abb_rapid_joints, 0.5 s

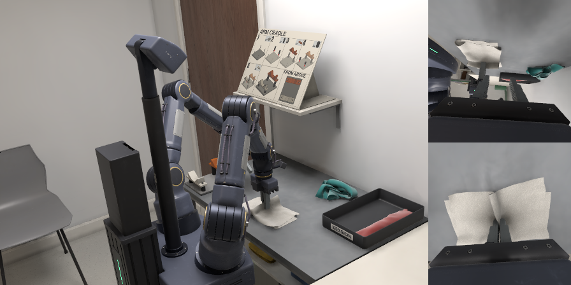R joints -52 48 -20 102 -2 44 38, 386 43 32, 0 0 -100, 1 -100 0, 3. L joints 17 30 -4 97 36 70 52, 453 194 118, 0 -81 -59, 100 0 0, 44. Torso joints 430. Base. Camera -540 -1269 913, 46 82 -35, 85 -52 -11
T_ROB_R: MoveAbsJ [-52.1,48.1,-19.7,102.2,-2.1,43.8,38.1], vmax, fine, tool0;
T_ROB_R: g_MoveTo 2.9;
T_ROB_L: MoveAbsJ [17.2,29.7,-4.0,97.4,35.7,70.5,51.7], vmax, fine, tool0;
T_ROB_L: g_MoveTo 44.0;
Set_torso [429.9];
Set_base [0.0,0.0,0.0];

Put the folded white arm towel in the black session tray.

T_ROB_R: MoveAbsJ [-53.0,45.3,-20.1,101.0,-2.6,47.8,38.2], vmax, fine, tool0;
T_ROB_R: g_MoveTo 0.0;
Set_base [0.1,-0.2,0.0];
